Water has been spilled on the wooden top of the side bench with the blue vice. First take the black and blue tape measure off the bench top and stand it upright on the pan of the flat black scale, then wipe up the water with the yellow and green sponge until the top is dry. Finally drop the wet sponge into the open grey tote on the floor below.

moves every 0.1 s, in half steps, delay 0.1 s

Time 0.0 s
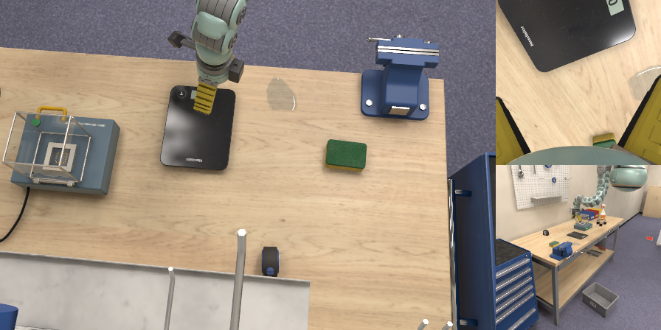C572 R477719363490599496534507594087e501664402

hold
R499500498500498500500
R501498489498494501500
R504494474495484504500
R509488453492472507500
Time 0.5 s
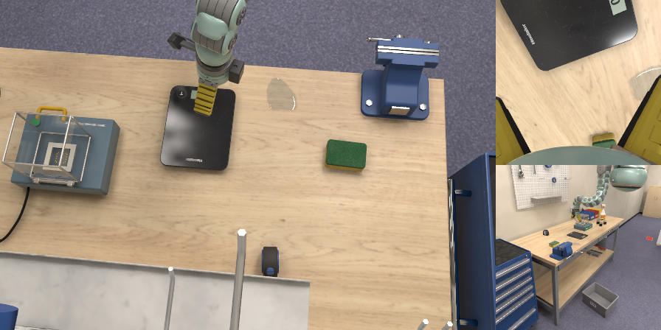C572 R478718360489599494529509595087e501664401

R513482435488460508500
R518474421485452511500
R523468411483444514500
R528462401483436518500
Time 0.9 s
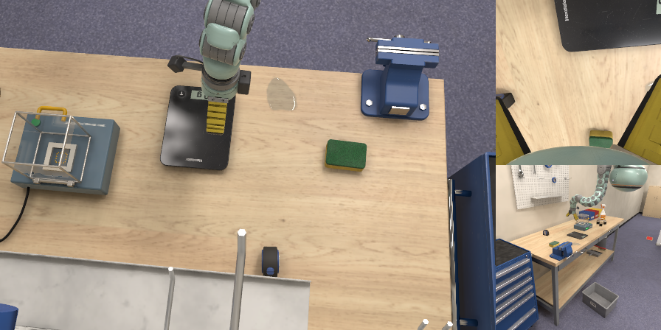C572 R481713345486597480495519598087e500664394

R535456397481430520500
R538448392480428523500
R542442391480428525500e492484448
R544436392479430527500e491480444
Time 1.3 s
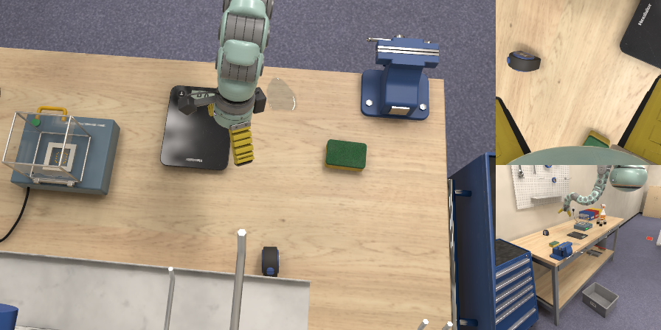C572 R489704323485591462446525580087e499661384

R543430397480432529500e495474443
R544428405482436529500e499468444
R541424410481442527500e502462445
R540424419483448526500e503458449
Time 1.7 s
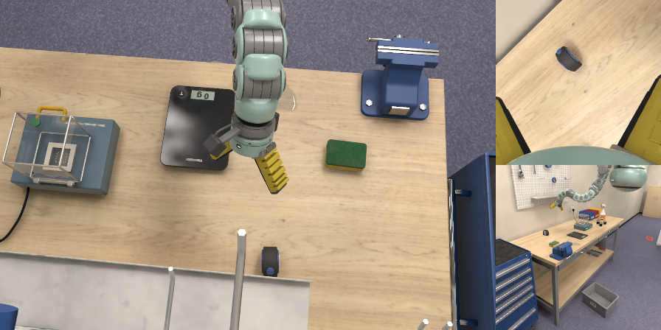C572 R497689303489582444413518545087e498655372

R536426428484454524500e503458455
R532426436484460522500e504460459
R526434448487466519500
R521442458488472516500
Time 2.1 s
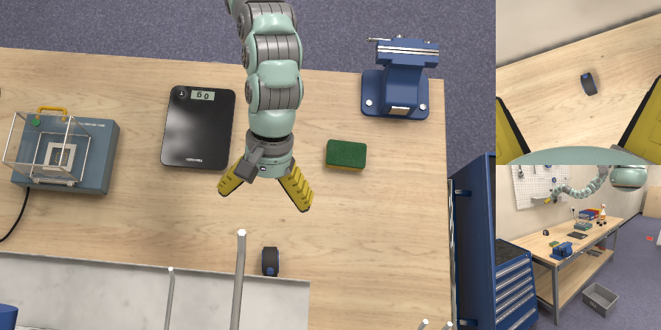C572 R503675289493575434402506517087e499646363

R517452467491480511500
R512466477492486509500
R506478486495492506500
R502488493
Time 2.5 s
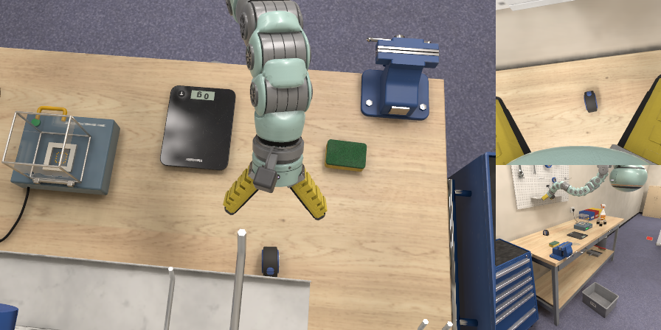C572 R506667284496571430400500506087e500641359

R501494497498498501500
hold
hold
hold
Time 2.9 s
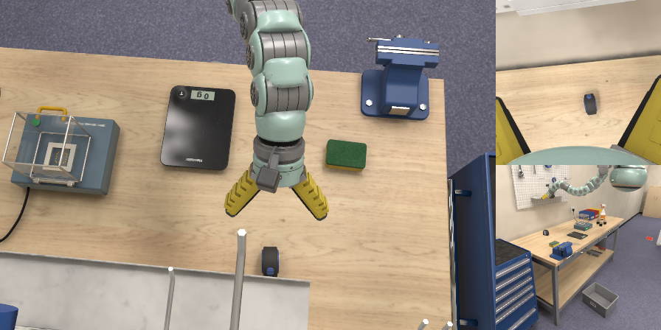C572 R506667284496571429400500505087e500641359

R500504500
R500510500
R500518500e497516499
R500524500e497526499
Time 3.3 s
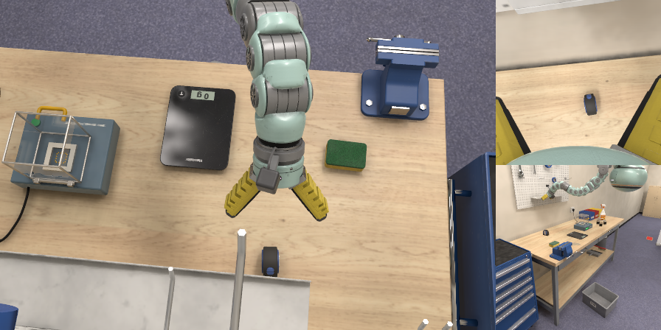C572 R506669283496571429400500505087e500643359

R501528502
R499526498e495534497
R499542498e487550493
R499556503e488560495
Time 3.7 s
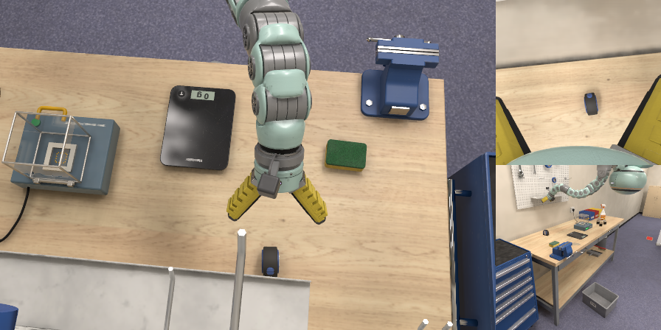C572 R506677284496571429400500505087e501650360

R502552499e493554498
R502554499e491556497
R500548500e492552496
R501548502e492552496
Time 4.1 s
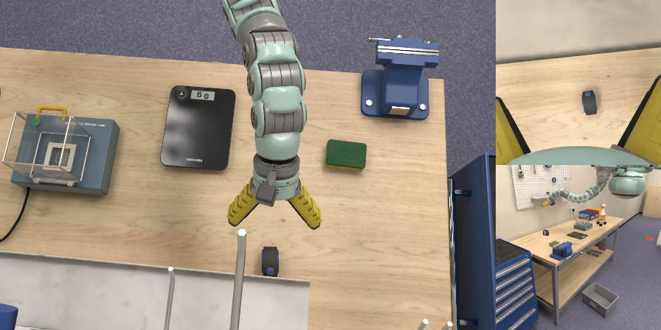C572 R506688284497571429400500504087e501660360

R502544499e492552496
R500550500e490554495
R500548500e492552496
R500550500e492552496
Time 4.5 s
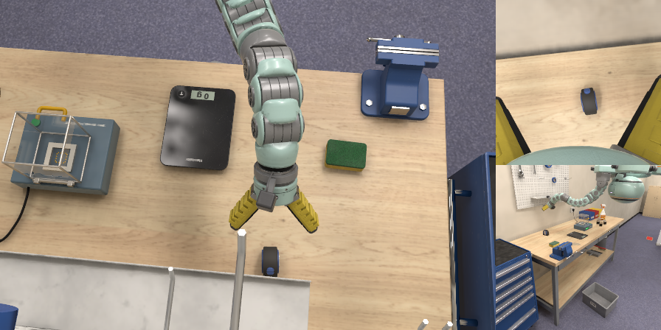C572 R506698284497571429400500505087e501670360

R502546499e492552496
R500548500e492552496
R501548502e492552496
R502546499e492552496
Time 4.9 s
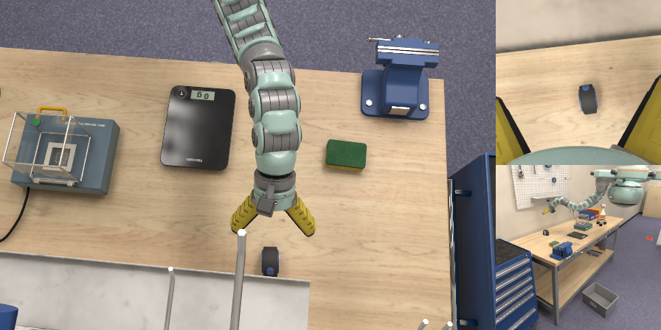C572 R506708284497571429400500504087e501680360

R500546500e490552495
R502546499e492552496
R500548500e491552497
R502548499e492552496
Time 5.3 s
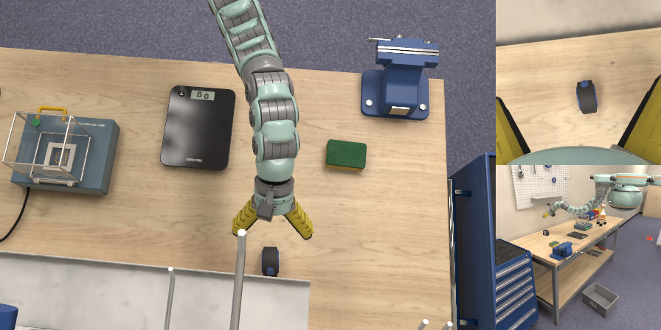C572 R507717284497571429400500504087e501690360

R498550501e491554497
R503548501e492554496
R500548500e491554497
R502548499e490552495
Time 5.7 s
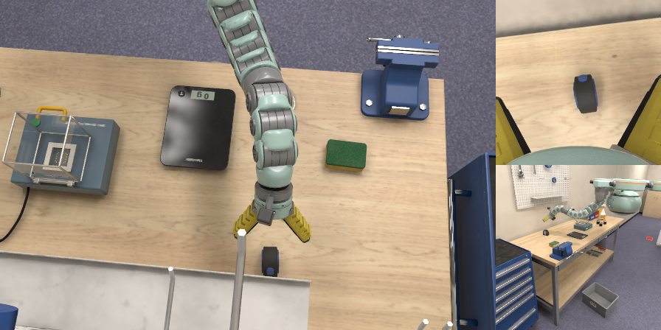C572 R506727284497571429400500504087e501700360

R500550500e492552496
R500548500e492554496
R500546500e490554495
R500546500e492550496
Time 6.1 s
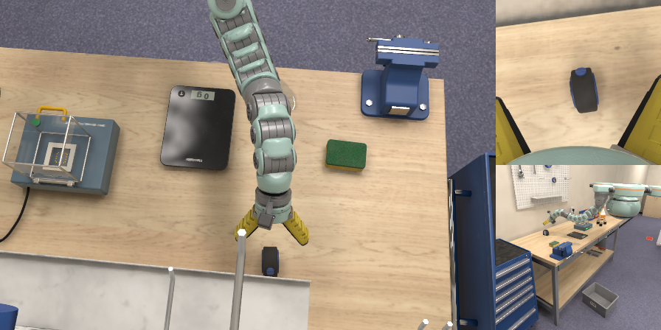C572 R506738284497571429400500505087e501710360

R500546500e492550496
R502544499e492550494
R502538499e492548494
R500528500e492540494
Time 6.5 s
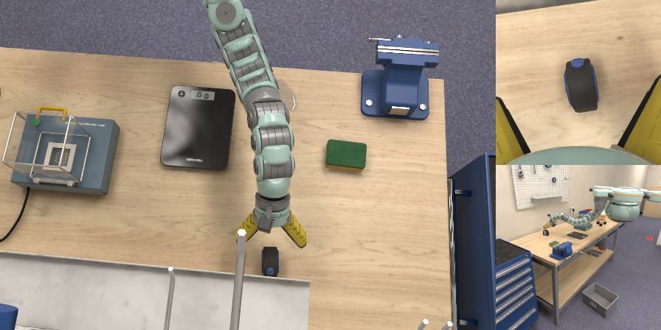C572 R506746284497571429400500504087e501719360

R500520500
R500512500
Re488510495
Re488510495
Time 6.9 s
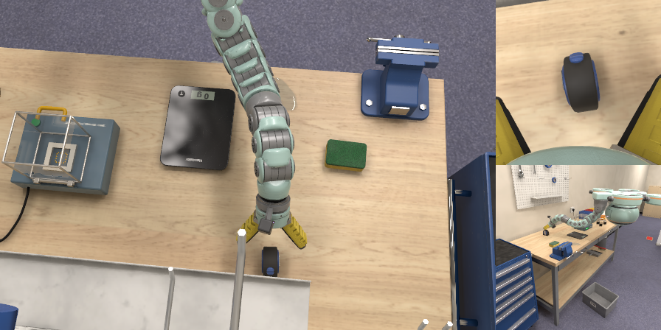C572 R506749283497571429400500505087e501722360

Re490508495
Re492506496
Re491506497
Re490504495
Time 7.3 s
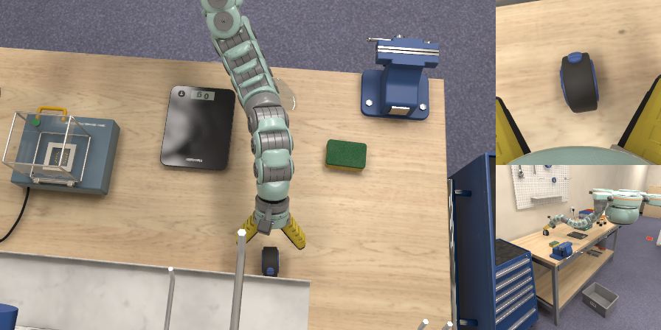C572 R507750284497571429400500504087e501723360

hold
R498500501
Re490506495
R502502499
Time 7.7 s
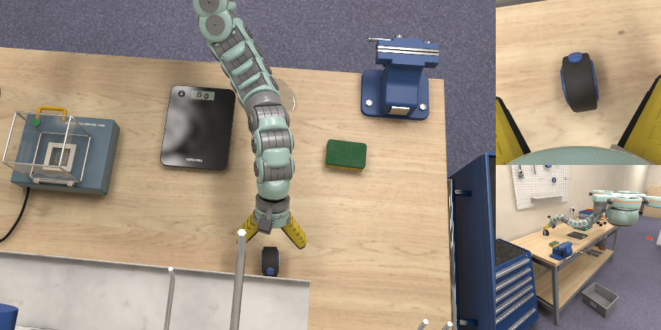C572 R507749283497570429400500504087e501722360

Re490508495
R500500500
hold
R496504495500500500476
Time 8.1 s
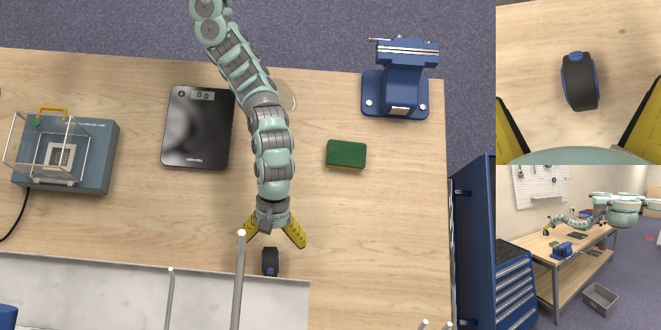C572 R506749284497571429400500505087e500723360

R503524482500496500500
R501542470
R497550463498496501500
R500550466
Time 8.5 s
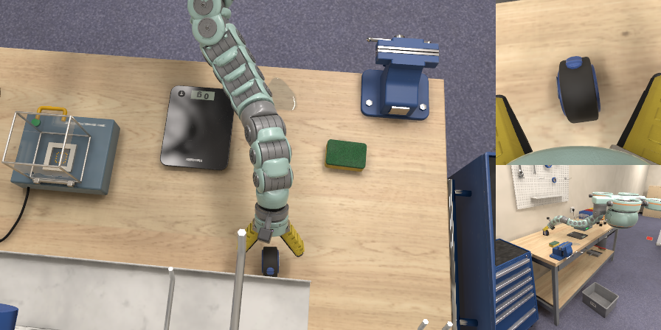C572 R506757278497571429400499503078e496723355

R501542475499496498500
R501530483
R501514491
hold
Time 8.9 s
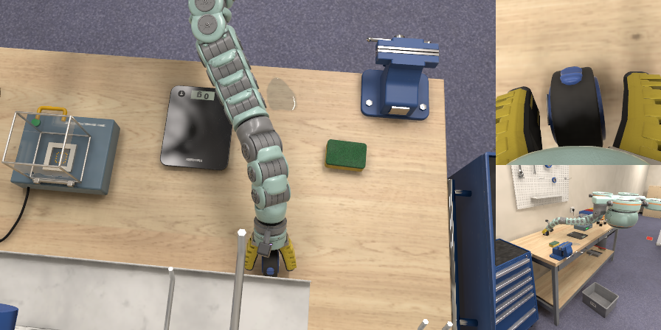C572 R506763274499571429400500501064e494721350

hold
hold
R499500498500500500460
R500500500500500500460
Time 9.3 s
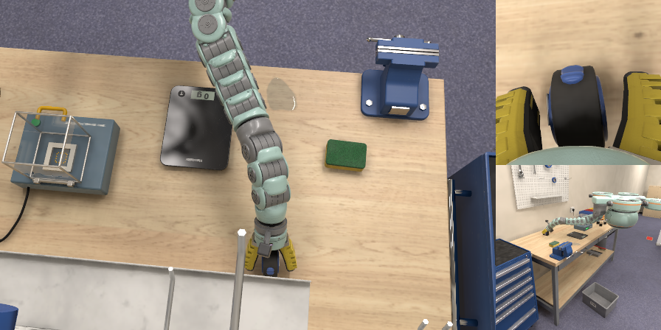C572 R506763274499571429400500501064e494721350

R500500500500500500460
R500500500500500500460
R500500500500500500460
R500498500500500500460
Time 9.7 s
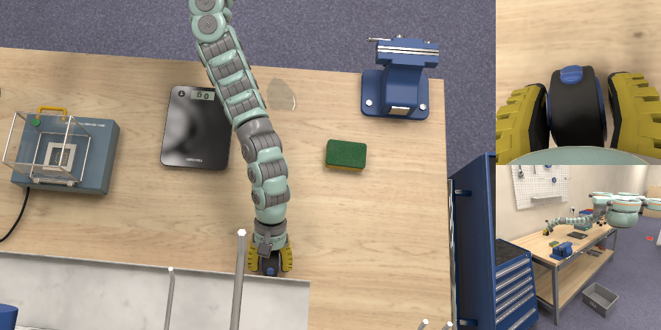C572 R506763274499571429400500501039e494721350

R500500500500500500461
hold
hold
hold
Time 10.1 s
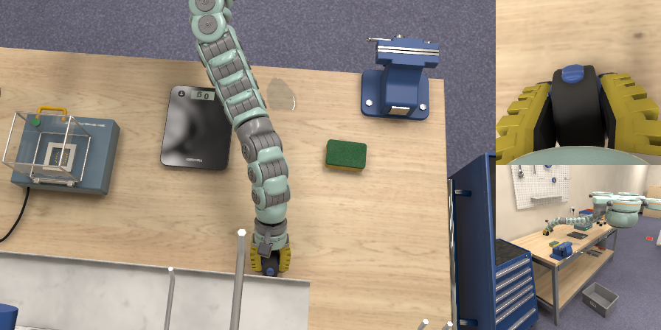C572 R506763274499571429400500501030e494721351

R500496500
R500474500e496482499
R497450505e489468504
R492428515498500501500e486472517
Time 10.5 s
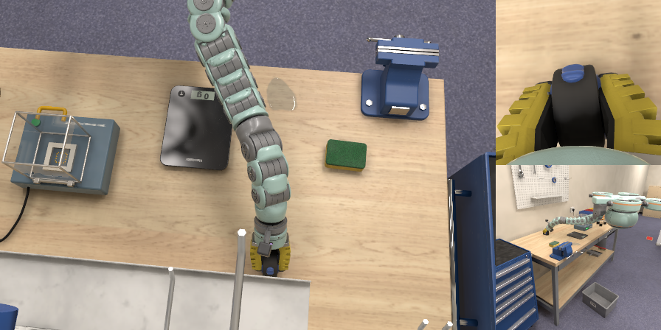C572 R506758275499571429400500501029e493718351

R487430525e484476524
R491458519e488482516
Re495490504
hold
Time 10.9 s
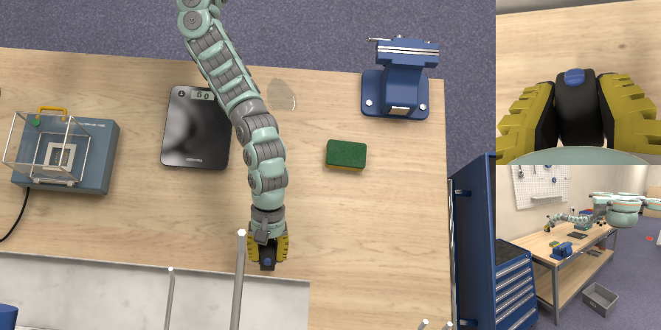C572 R505749278499570429400500501011e491715354

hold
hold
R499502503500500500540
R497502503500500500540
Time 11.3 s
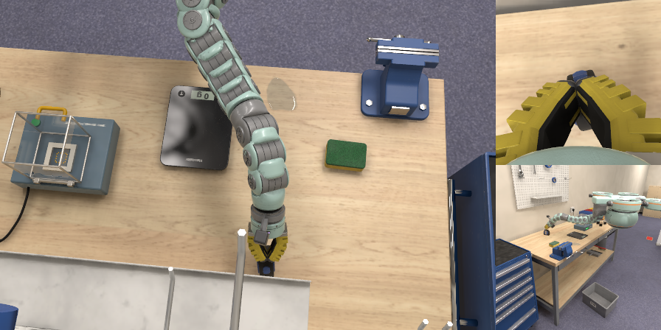C572 R505749278499570429400500501000e491715354

R495502504500500500540
R497502503500500500540
R497502503500500500540
R497502503500500500540
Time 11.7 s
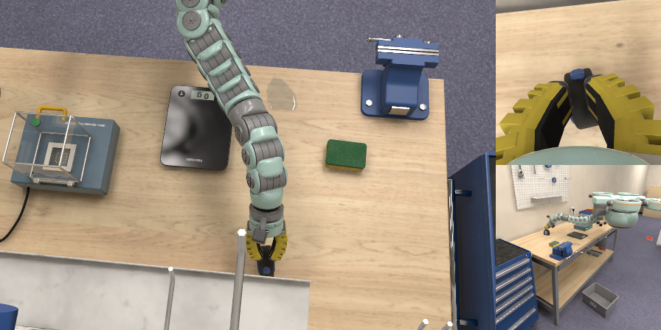C572 R504749279499570429400500501022e491715355

R494502502500500500540
R496502501
R497502503
hold
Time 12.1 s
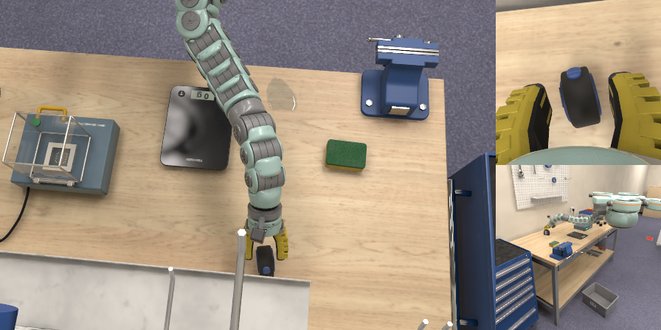C572 R503750280499570429400500501057e490716356

hold
R498500501
hold
hold
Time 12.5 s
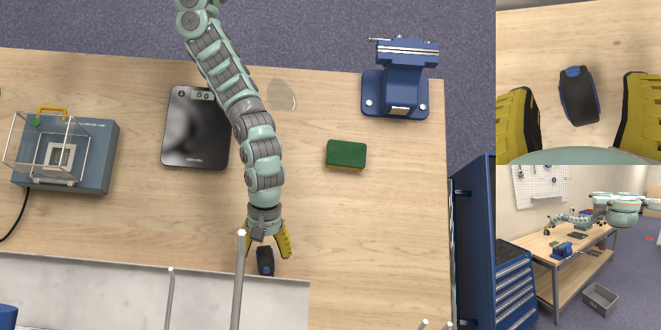C572 R503750280499570429400500501064e490716356

R500500500
hold
R500504500502500499500
R505520494506490500500
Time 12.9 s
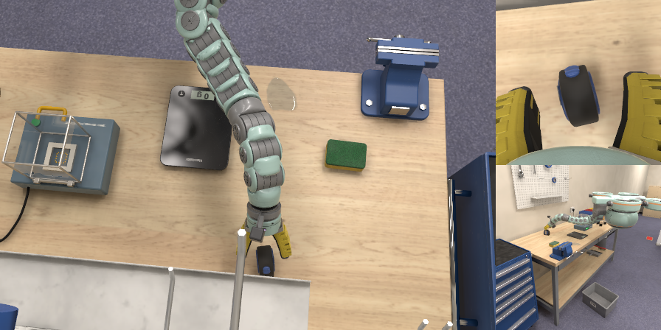C572 R503750280499571429400500501064e490716356

R507538487513482502500e475468468
R503548482513484502500e481464460
R500546481510490499500
R504540484
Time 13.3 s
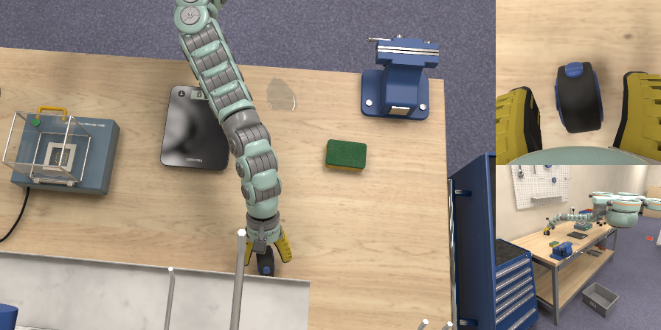C572 R504759277505576435400499491064e487711349

R503530489501496497500
R502514493500498500500
R501504496
hold
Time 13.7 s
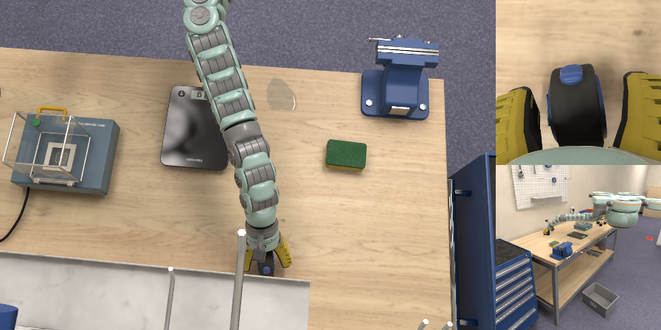C572 R504763275506577436401500490064e489712347

hold
R500500500500500500460
R500500500500500500460
R500500500500500500460
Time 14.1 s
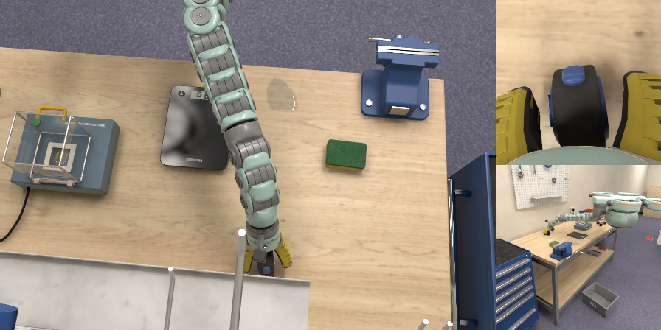C572 R504763275506577436401500490063e489712347

hold
R500500500500500500460
R500500500500500500460
R500500500500500500460
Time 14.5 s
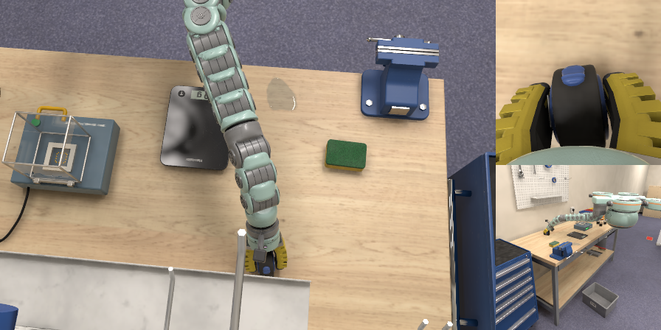C572 R504763275506577436401500490033e489712347

hold
hold
hold
R500498500
